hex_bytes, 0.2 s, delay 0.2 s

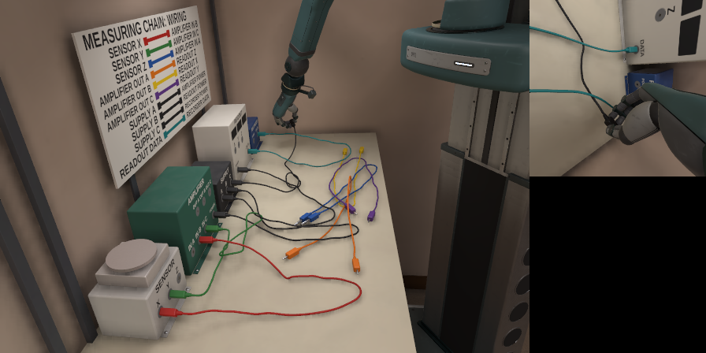R 55 466 1382, 34 76 54, -88 46 -8, 8, tips 15 36 124, 23 60 125, 6 59 124. Base. Camera 567, -4 44 90, 100 9 0

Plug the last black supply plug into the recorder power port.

7DD8877B07D76D3550FFF8078277E08007EC7F37FC7E77F3800800800
